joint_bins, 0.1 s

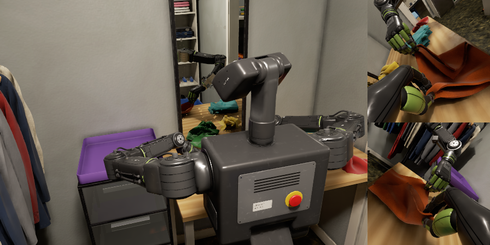R joints 78 56 -93 93 133 -49 -73, 466 -155 895, 2 27 -96, 7 96 27, 3, tips 16 40 123, 21 58 126, 4 58 125, -13 52 122, -27 54 109. L joints 71 34 -84 90 102 -50 -43, 470 25 861, 0 -10 -99, -4 99 -10, 1, tips 18 -45 120, 21 -61 125, 5 -61 125, -13 -56 122, -28 -58 109. Torso joints 406. Base. Camera -564 313 1580, 90 -18 -40, -22 -97 -6

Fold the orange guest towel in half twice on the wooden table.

128 128 128 128 128 128 128 0 128 128 128 128 128 128 128 128 128 128 128 128 128 128 128 129 129 129 129 128 127 129 0 128 128 128 128 128 128 128 128 128 128 128 128 128 129 128 128 128 128 128
